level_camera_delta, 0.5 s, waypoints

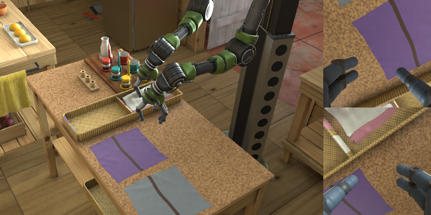R -23 1021 1410, 6 100 1, 99 -6 12, 60, tips 0 -39 146, 12 38 147, -12 38 147. L -7 1021 1233, -6 100 0, -100 -6 -2, 59, tips 0 39 146, 12 -38 147, -12 -37 147. Base. Camera 1183, 2 61 79, 100 -3 0

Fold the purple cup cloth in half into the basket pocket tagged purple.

R497499492499497501501t500500500i500500500m500500500 L503499494499497499501t500500500i500499500m500500500 B500500500
